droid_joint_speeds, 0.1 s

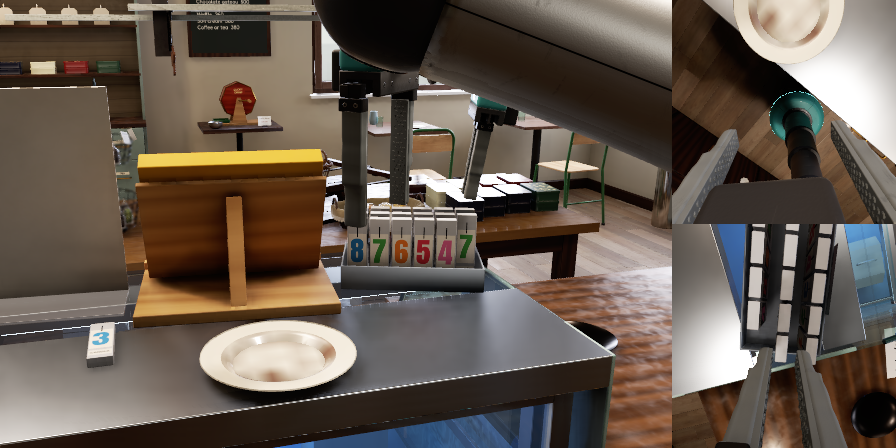R joints 101 67 -89 92 -85 92 1, 437 -333 136, 14 6 -99, 42 -91 0, 19. L joints 112 27 -90 93 -70 99 -112, 397 49 205, 0 0 -100, 0 -100 0, 80. Torso joints 529. Camera 128 611 360, 47 -84 -27, -87 -49 0

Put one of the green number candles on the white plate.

[-0.13, -0.02, -0.03, 0.00, -0.06, -0.15, 0.01, 0.76, 0.00, 0.00, 0.00, 0.00, 0.00, 0.00, 0.00, 0.00, 0.000]
